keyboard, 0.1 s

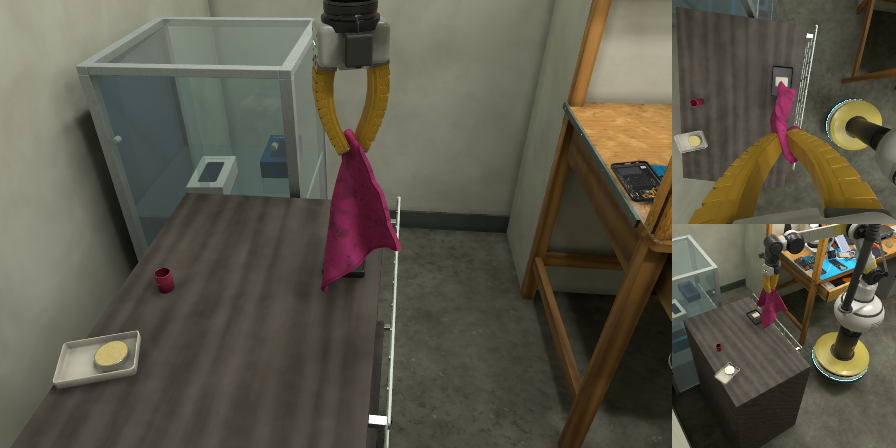R 13 316 626, 0 100 0, 98 0 19, 7. Camera 594, -1 58 82, 100 2 0

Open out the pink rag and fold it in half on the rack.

-
